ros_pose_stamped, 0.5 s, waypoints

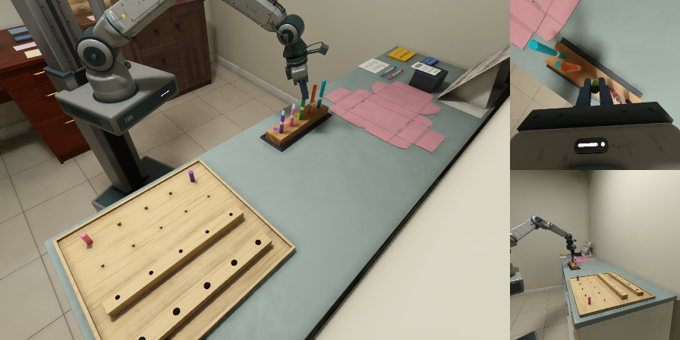R 722 267 149, 32 13 -94, 37 -93 0, 13. Camera 942 -566 657, -30 61 -73, 89 46 2
pose: {position: {x: 0.7223, y: 0.2675, z: 0.1491}, orientation: {x: -0.967, y: -0.186, z: -0.171, w: 0.033}}
gripper: {position: 0.0132}

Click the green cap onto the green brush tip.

pose: {position: {x: 0.7232, y: 0.2676, z: 0.1451}, orientation: {x: -0.967, y: -0.186, z: -0.170, w: 0.033}}
gripper: {position: 0.0266}
